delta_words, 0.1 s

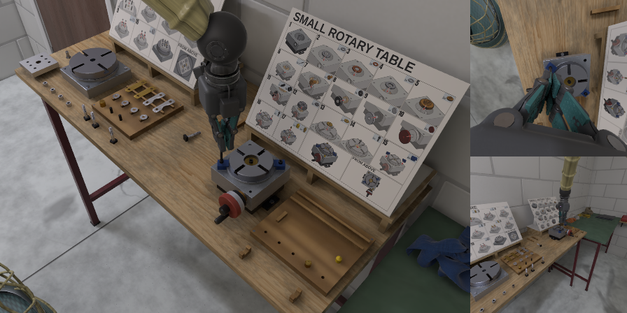R -23 609 652, -1 100 0, 94 0 34, 4. Base. Camera 1650, 0 71 70, 100 0 0

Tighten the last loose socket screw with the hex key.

R left 3 near 2 cw 9 close 4 B500500500
